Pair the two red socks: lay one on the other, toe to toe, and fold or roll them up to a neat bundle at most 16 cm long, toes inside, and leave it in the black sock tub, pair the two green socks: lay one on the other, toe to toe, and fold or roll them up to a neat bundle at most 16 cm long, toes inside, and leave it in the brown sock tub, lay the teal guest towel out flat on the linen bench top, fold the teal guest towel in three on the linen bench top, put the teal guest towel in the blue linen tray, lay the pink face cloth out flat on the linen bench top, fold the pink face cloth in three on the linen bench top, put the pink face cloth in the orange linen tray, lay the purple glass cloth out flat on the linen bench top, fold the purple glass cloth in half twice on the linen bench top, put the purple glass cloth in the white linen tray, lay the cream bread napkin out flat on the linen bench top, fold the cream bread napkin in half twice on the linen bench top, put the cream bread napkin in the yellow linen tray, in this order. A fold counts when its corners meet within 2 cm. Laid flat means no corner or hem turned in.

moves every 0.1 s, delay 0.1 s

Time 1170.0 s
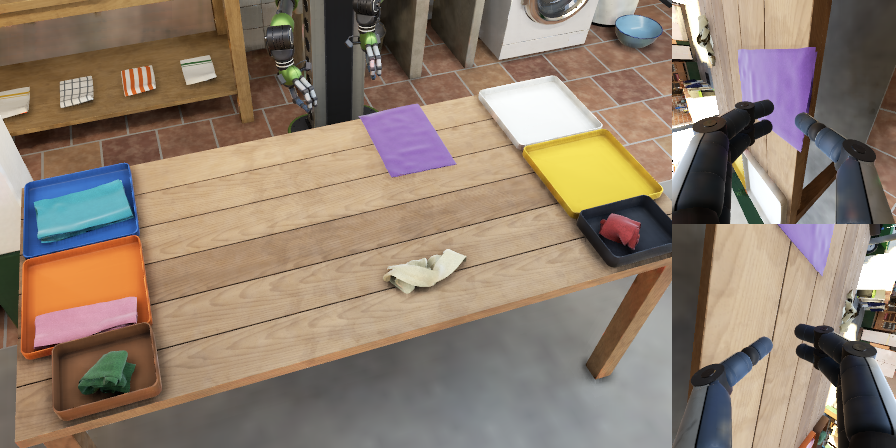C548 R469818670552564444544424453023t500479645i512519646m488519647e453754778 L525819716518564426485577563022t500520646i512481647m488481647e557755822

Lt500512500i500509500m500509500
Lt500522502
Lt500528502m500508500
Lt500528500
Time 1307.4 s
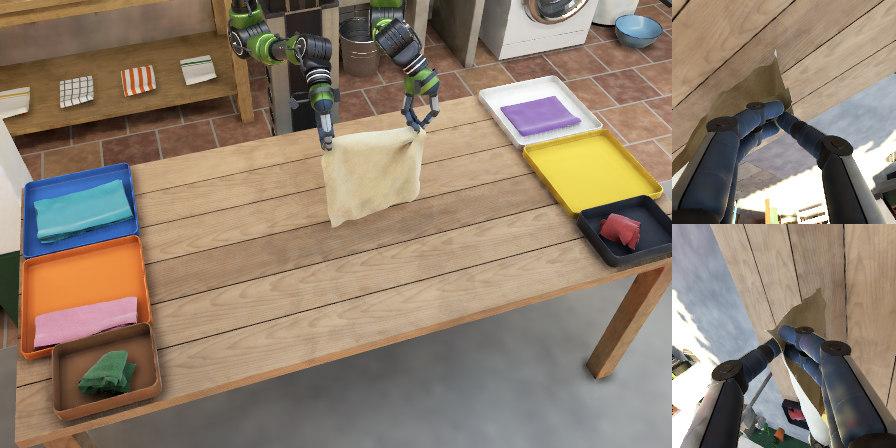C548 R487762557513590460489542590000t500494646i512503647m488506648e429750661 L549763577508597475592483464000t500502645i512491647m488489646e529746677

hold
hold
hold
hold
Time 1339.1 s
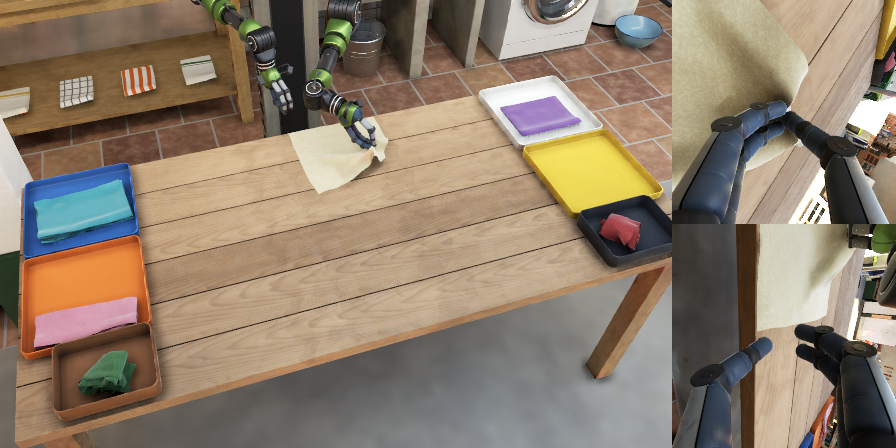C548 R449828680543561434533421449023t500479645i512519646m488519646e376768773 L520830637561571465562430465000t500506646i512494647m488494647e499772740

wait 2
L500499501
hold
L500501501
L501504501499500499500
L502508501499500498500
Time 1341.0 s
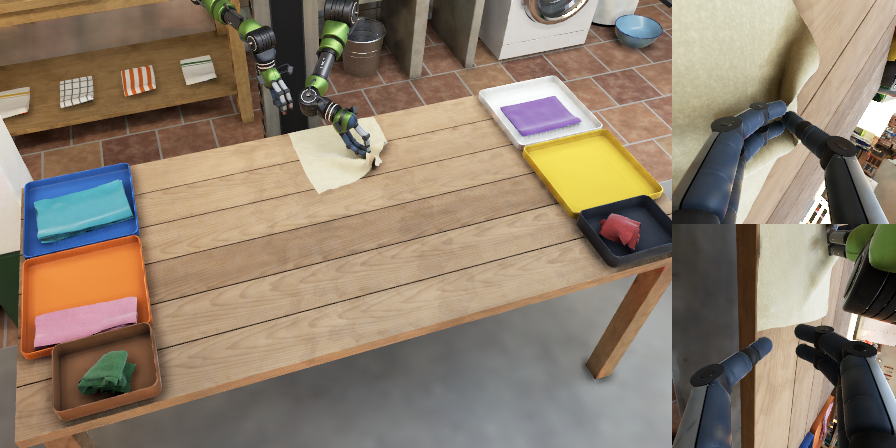C548 R449828680543561434533421449023t500479645i512519646m488519646e376768773 L515839639560572466563431464000t500506646i512494647m488494647e497771737

hold
L500499501
hold
hold
L502495500501500502500
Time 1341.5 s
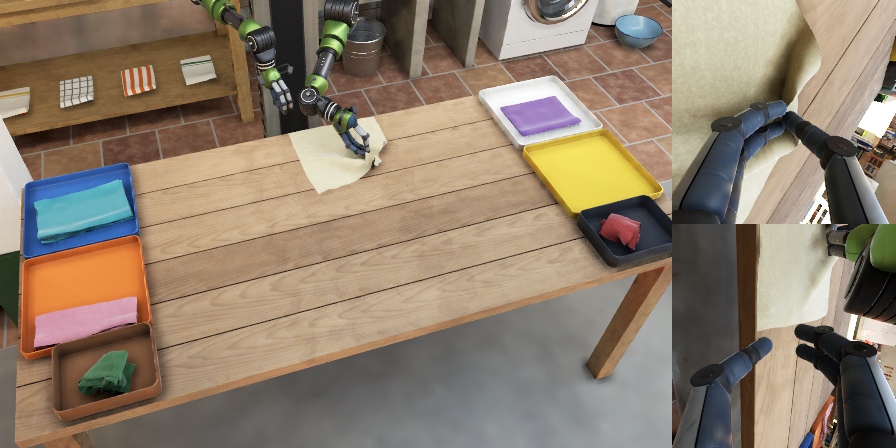C548 R449828680543561434533421449023t500479645i512519646m488519646e376768773 L515839640559573466564432464000t500506646i512494647m488494647e497771737

L503490499503500504500
L506484498505500508500
L508480496507500512500
L510480496508500515500
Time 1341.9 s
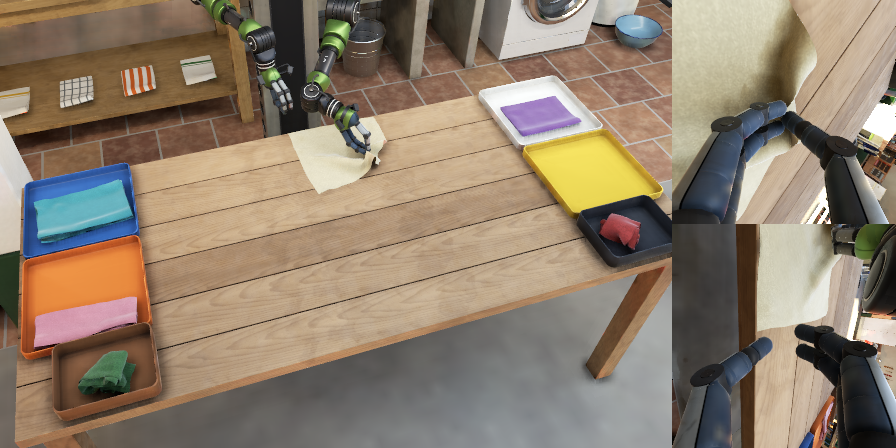C548 R449828680543561434533421449023t500479645i512519646m488519646e376768773 L516836639555577469567437462000t500506646i512494647m488494647e498772739

L510483495509501516500
L510486495509500516500
L509489495509500516500
L508490495509500515500
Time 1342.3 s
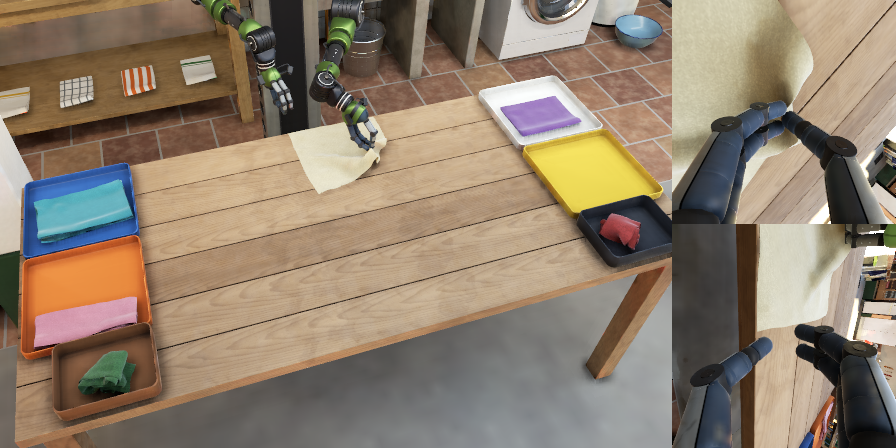C548 R449828680543561434533421449023t500479645i512519646m488519646e376768773 L519832638540589477577453456000t500506646i512494647m488494647e501773741

L508492496508501514500
L507494497507501512500
L505496497505500510500
L503498499503500506500
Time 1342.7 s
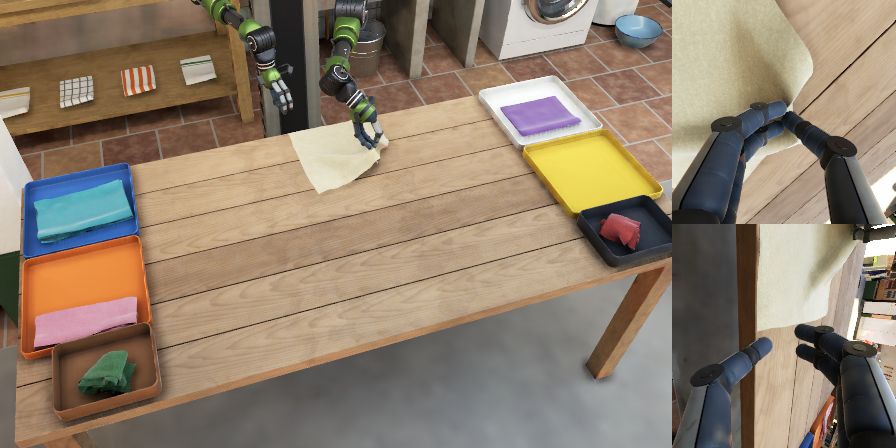C548 R449828680543561434533421449023t500479645i512519646m488519646e376768773 L521830636526595485583470452000t500506646i512494647m488494647e504772738

hold
hold
hold
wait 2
R501499501 L500500501
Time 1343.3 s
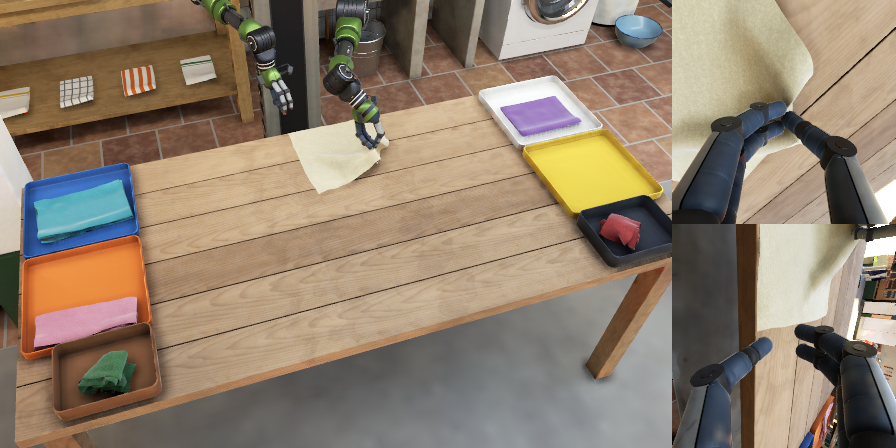C548 R449828680543561434533421449023t500479645i512519646m488519646e376768773 L521829636523596487584474452000t500506646i512494647m488494647e505772737

R501496501
R500493501e500494500 Le500493498
R500489501e500489500 L500500501e500488497
R500485501e501484500 Le500483497
R500482501e500482500 Le500480496
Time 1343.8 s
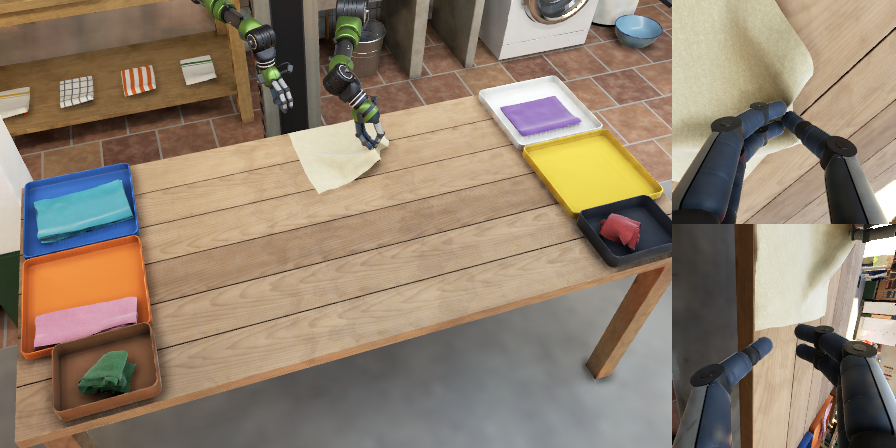C548 R449826680543561434533421449023t500479645i512519646m488519646e376766773 L521830636523596487584474452000t500506646i512494647m488494647e505770737

R500479501e500479500 Le500477495
R500476501e500476500 Le499474494
R500474501e500474500 Le499471493
R500472501e500473500 Le499469491
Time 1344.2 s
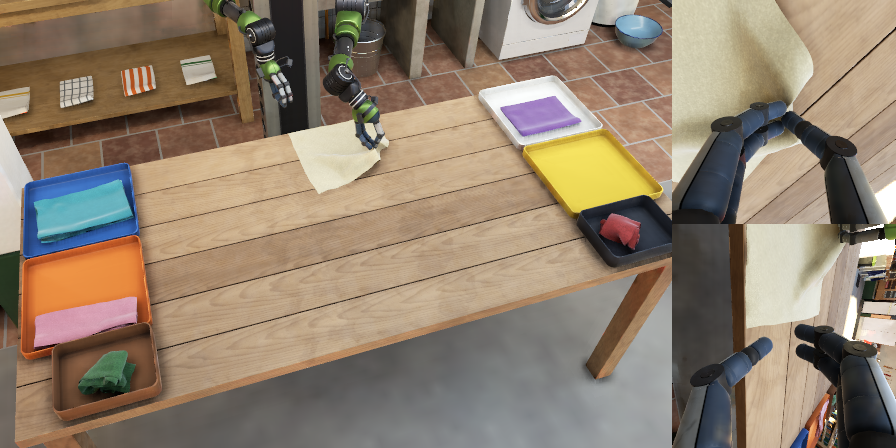C548 R449820680543561434533421449023t500479645i512519646m488519646e376760773 L521830636523596487584474452000t500506646i512494647m488494647e505763736

R500472501e500472500 Le499468490
R501471501e500472500 Le499467489
R501472501e500472500 Le499466487
R501473501e500473500 Le498466486
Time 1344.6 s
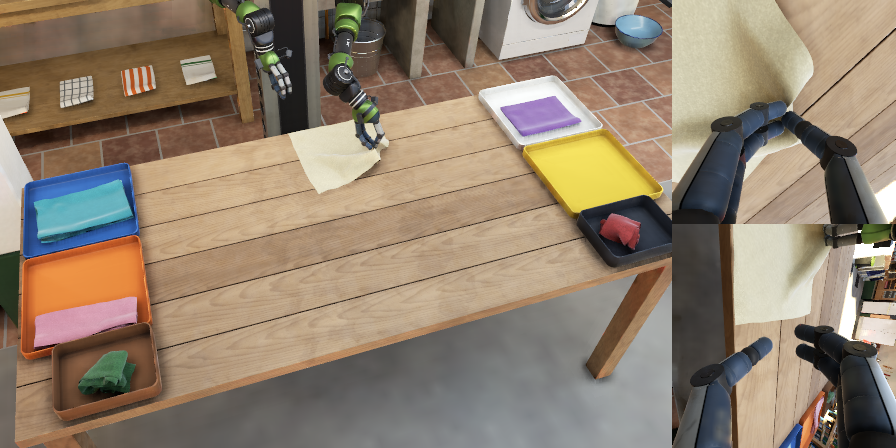C548 R449811680543561434533421449023t500479645i512519646m488519646e376751773 L521830636523596487584474452000t500506646i512494647m488494647e504753733

R500475501e500475500 Le498467486
R500477501e500477500 Le498470486
R500480501e500480500 L500498501e498473486
R500483501e500484500 Le499477488
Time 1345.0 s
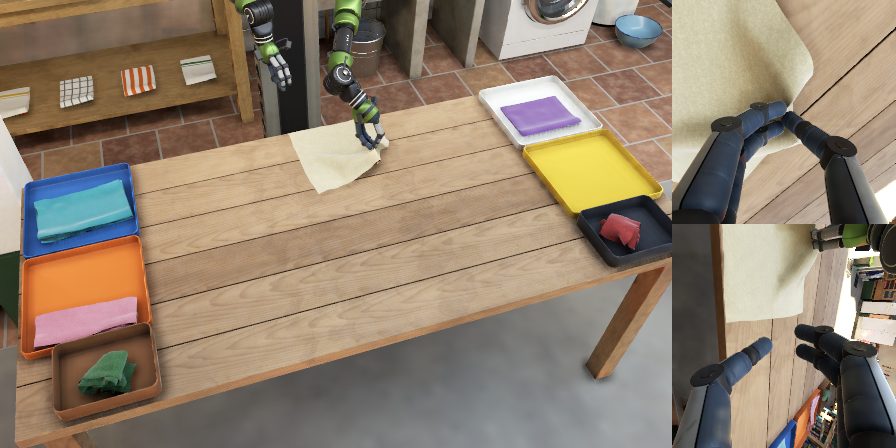C548 R449803680543561434533421449023t500479645i512519646m488519646e376743773 L521830636523596487584474452000t500506646i512494647m488494647e504742729

R500487501 Le499482490
R500491501
hold
hold
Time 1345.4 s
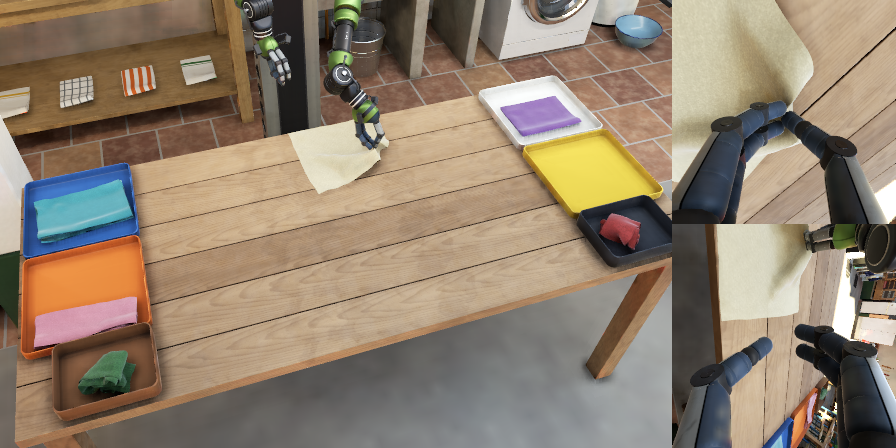C548 R449799679543561434533421449023t500479645i512519646m488519646e376738773 L521830636523596487584474452000t500506646i512494647m488494647e503736725

hold
hold
hold
L500499503 B502500500
L500499505 B504499500
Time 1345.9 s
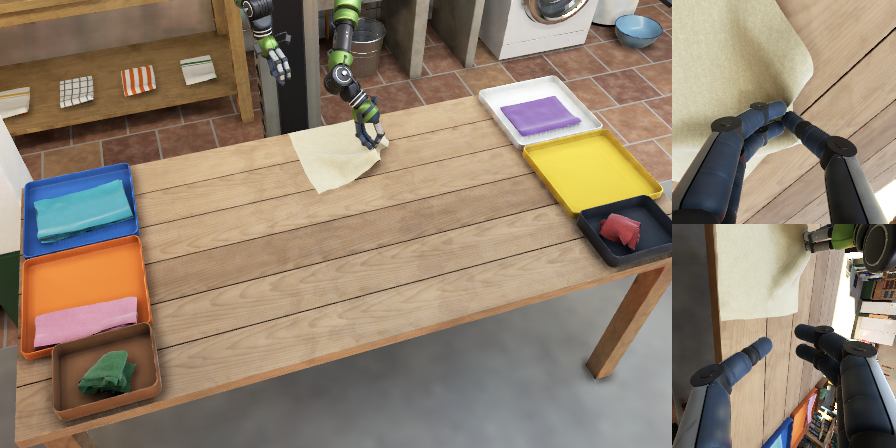C548 R449798679543561434533421449023t500479645i512519646m488519646e376738773 L521830636523596487584474452000t500506646i512494647m488494647e503736725

L500499507 B505499500
L500500509 B506498500
L499499511 B509498500
L499500514 B510498501
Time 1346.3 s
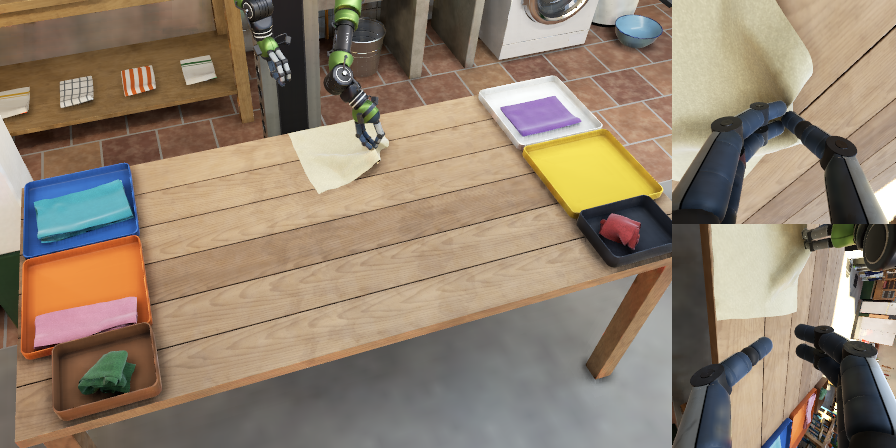C548 R449798677543561434533421449023t500479645i512519646m488519646e376738771 L521830635523596487584474452000t500506646i512494647m488494647e504737726

L498499515 B511498501
L499500518 B513497500
L498499519 B514497500
L498500520 B514497501
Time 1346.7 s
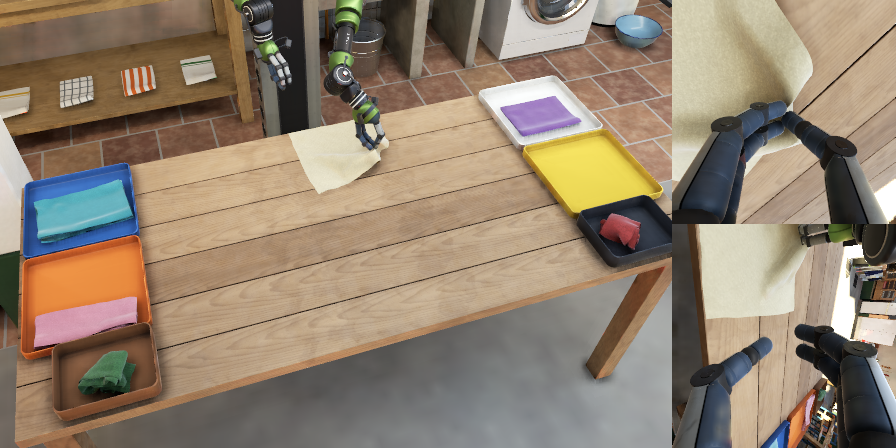C548 R450798672543561434533421449023t500479645i512519646m488519646e376738765 L521830635523596486584474452000t500506646i512494647m488494647e505740726

L498499521 B515497501
L498499522 B516496500
L498499523 B515496500
L498500523 B515497501
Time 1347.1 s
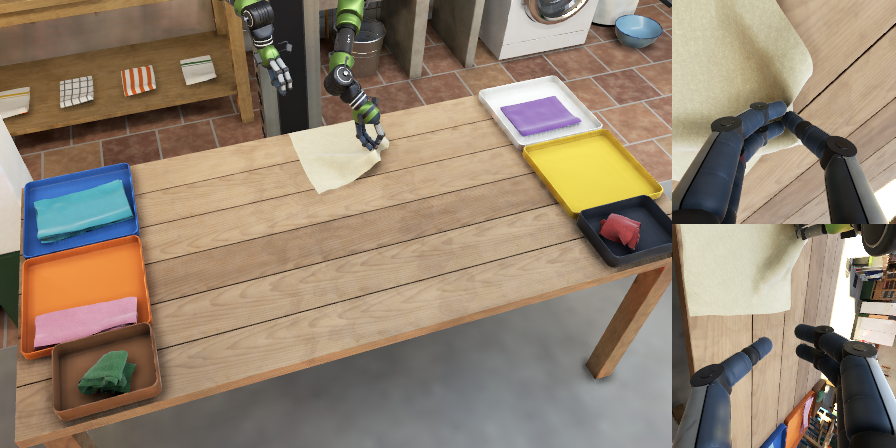C548 R451798665543561434533421449023t500479645i512519646m488519646e377738758 L522830634523596487584474452000t500506646i512494647m488494647e506743727

L497499523 B515497501
L498499522 B515497500
L498499521 B514497500
L498499520 B513497501
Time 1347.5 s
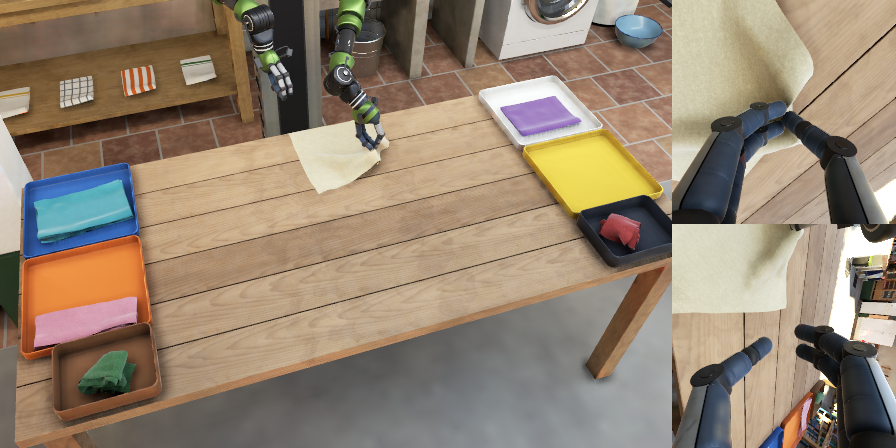C548 R452798658544561434534421449023t500479645i512519646m488519646e378738752 L522829635523596486584474452000t500506646i512494647m488494647e507746729

L498499518 B512497501
L498500517 B511497500
L498499514 B510498500
L499500513 B508499500
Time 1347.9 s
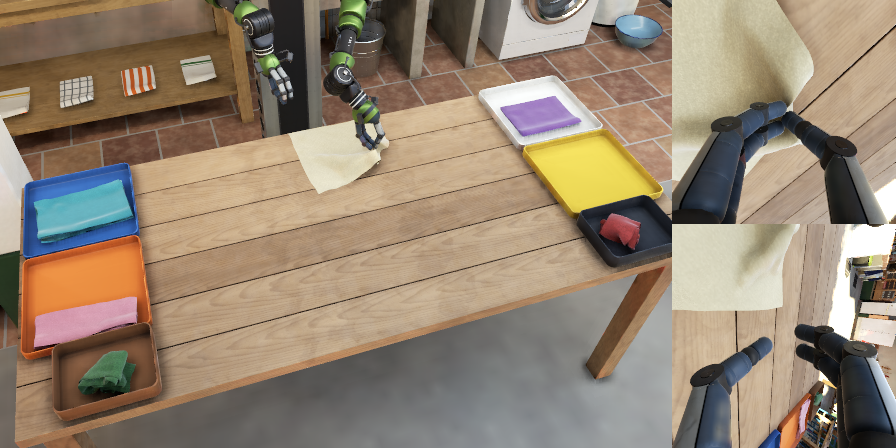C548 R452798653544561434534421449023t500479645i512519646m488519646e378738746 L521830635523596487584474452000t500506646i512494647m488494647e508747729

L500499510 B506499500
L500500509 B504499500
L500499506
hold
